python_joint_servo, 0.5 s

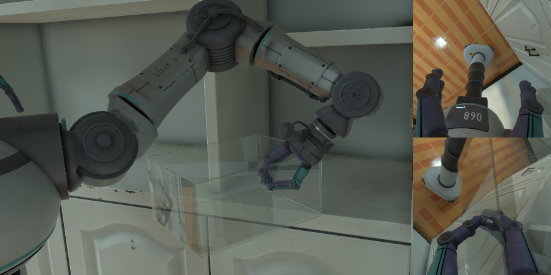R joints 154 46 -116 96 -143 103 21, -9 -417 110, 38 56 -73, 83 13 54, 0, tips 0 -5 94, 8 6 97, -8 2 96. L joints 132 5 86 79 131 98 -15, 275 -25 220, 0 0 -100, 0 -100 0, 83, tips 0 50 96, 8 -49 97, -8 -49 97. Torso joints 404. Camera -533 -137 323, 92 -32 -23, -34 -94 -5
right.servo_j([2.691, 0.808, -2.019, 1.682, -2.494, 1.804, 0.373])
right.gripper.move(0.000)
right.move_thumb(0.000, -0.005, 0.094)
right.move_index(0.008, 0.006, 0.097)
right.move_middle(-0.008, 0.002, 0.096)
left.servo_j([2.299, 0.088, 1.505, 1.376, 2.285, 1.709, -0.256])
left.gripper.move(0.083)
left.move_thumb(0.000, 0.050, 0.096)
left.move_index(0.008, -0.049, 0.097)
left.move_middle(-0.008, -0.049, 0.097)
torso.move(0.404)

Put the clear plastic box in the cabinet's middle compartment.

right.servo_j([2.528, 0.584, -1.664, 1.779, -2.580, 1.729, 0.333])
right.move_thumb(0.000, 0.022, 0.070)
right.move_index(0.008, -0.023, 0.075)
right.move_middle(-0.008, -0.020, 0.079)
left.servo_j([2.299, 0.089, 1.505, 1.377, 2.285, 1.709, -0.256])
